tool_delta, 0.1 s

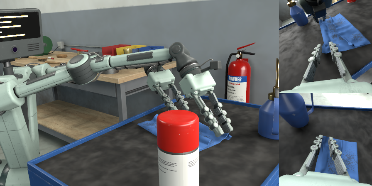R 199 304 700, 36 74 -57, -84 0 -53, 22. L 110 305 872, 36 51 -78, -91 0 -42, 27. Camera 331, -2 27 96, 100 6 0

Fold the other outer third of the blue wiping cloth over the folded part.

R499499501 L498500501
